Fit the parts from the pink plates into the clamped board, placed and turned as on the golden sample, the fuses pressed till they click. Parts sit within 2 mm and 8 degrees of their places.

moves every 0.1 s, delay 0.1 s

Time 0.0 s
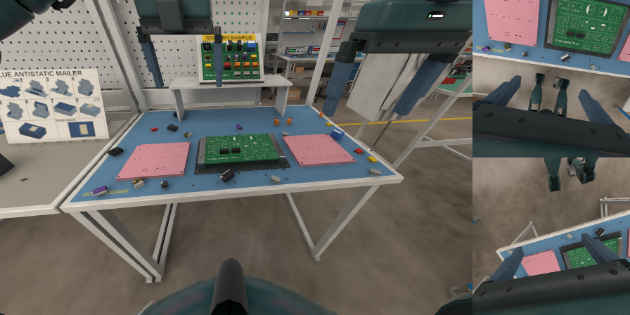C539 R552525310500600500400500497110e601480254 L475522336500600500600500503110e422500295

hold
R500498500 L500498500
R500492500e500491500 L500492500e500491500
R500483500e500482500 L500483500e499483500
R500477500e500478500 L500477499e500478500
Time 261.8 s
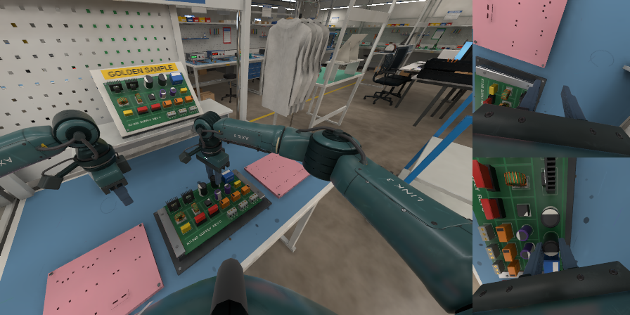C539 R478604347498600500424499565028e546547311 L421592318500600500430500571040e371546263

R503503501
hold
R501500501500499499500
R500500501
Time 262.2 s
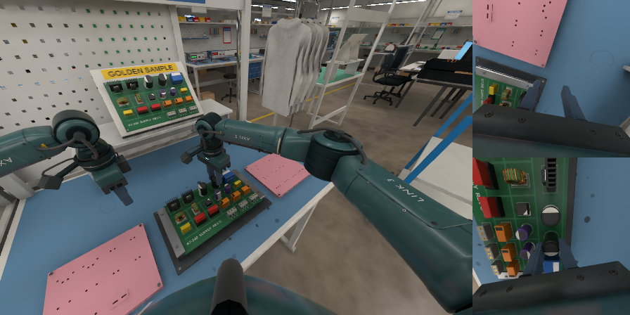C539 R478605347497600500424498564028e546548311 L421592318500600500430500571040e371546263

R500501501
R499502500
R500503500
R500503499
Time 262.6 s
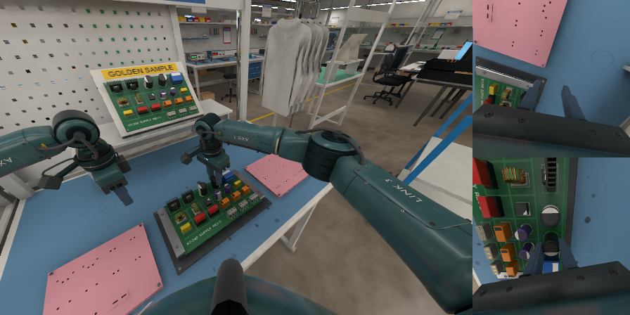C539 R478605347498600500423499564028e545548311 L421592318500600500430500571040e371546263

R501502499
R502502499
R502503500
hold
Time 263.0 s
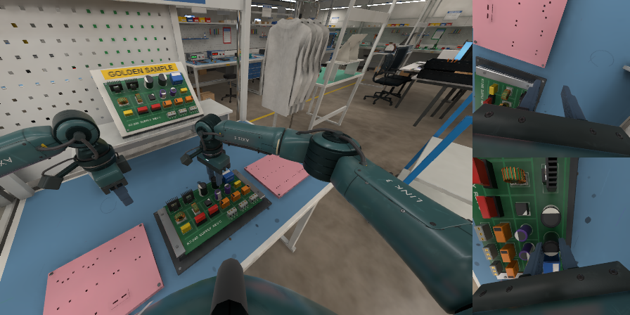C539 R478606347498600500423498564028e546548311 L421592318500600500430500571040e371546263

R501503501
hold
R500502500
hold
hold
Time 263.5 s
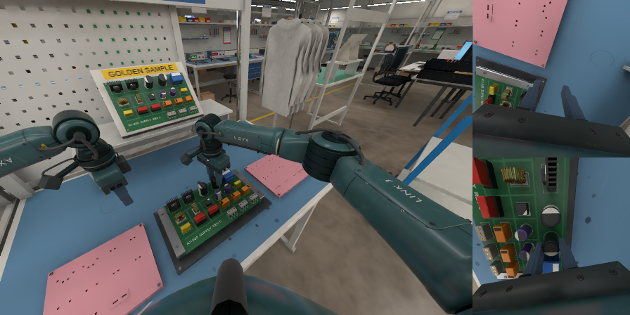C539 R478606347498600500423499564028e545548311 L421592318500600500430500571040e371546263

R500500500
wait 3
R500500500500500500514
R500500500500500500507
hold
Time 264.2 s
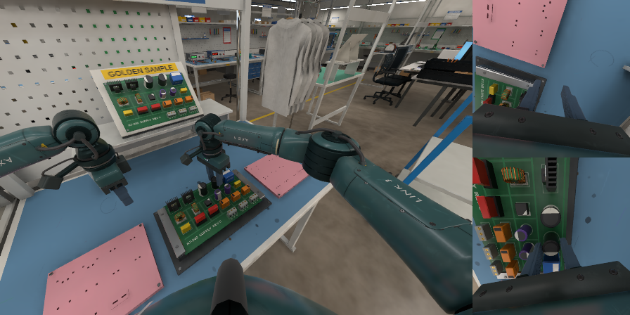C539 R478606347498600500423499564036e545548311 L421592318500600500430500571040e371546263

hold
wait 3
R501493500
R504486499
R514482497
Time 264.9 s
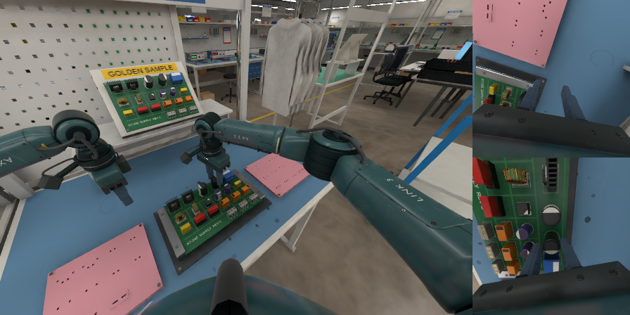C539 R479603347498600500423499564035e546548311 L421592318500600500430500571040e371546263

R526482493
R542486489
R555491485
R561494484
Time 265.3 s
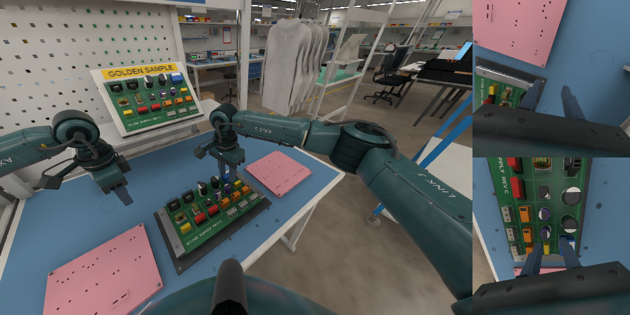C539 R496596342498600500423498564035e566544311 L421592318500600500430500571040e371546263

R563495483
R564495483
R565496483
R564496482500500499500
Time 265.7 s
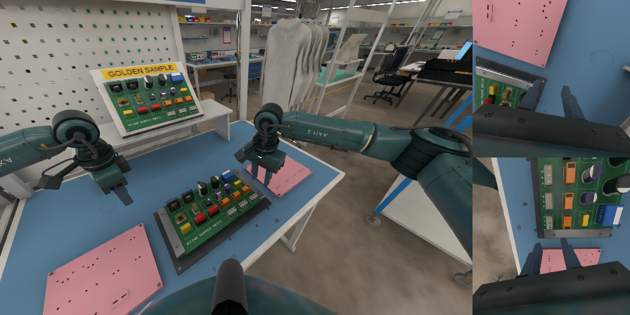C539 R520594336498600501423498564035e587543305 L421592318500600500430500571040e371546263

R564496482
R564495482
R564496482
R559497484499500500500
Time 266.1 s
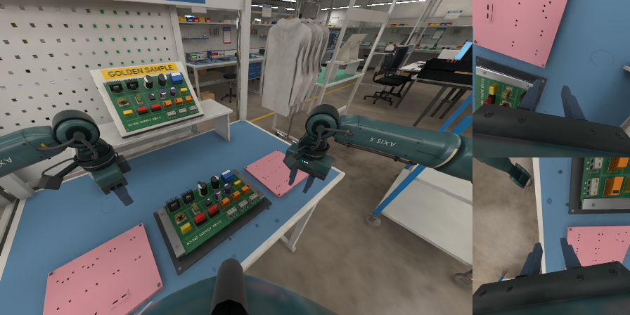C539 R548592329499600502423498564035e611543290 L421592318500600500430500571040e371546263

R553497486
R538498489
R523499493
R511500497
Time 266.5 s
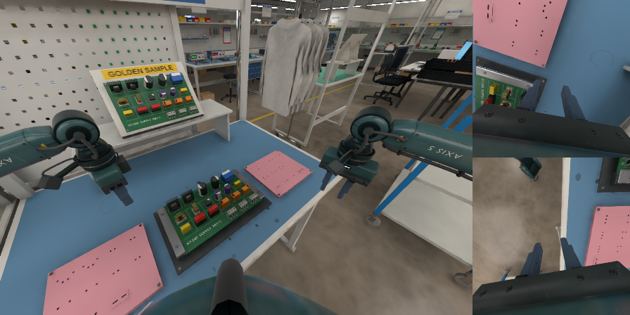C539 R568591324499600502423498564035e624542272 L421591318500600500430500571040e371546263

hold
hold
hold
hold
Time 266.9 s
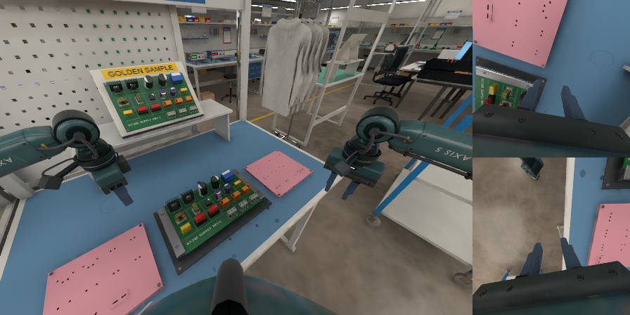C539 R570591323499600501423498564035e625542270 L421592318500600500430500571040e371546263

hold
hold
hold
hold
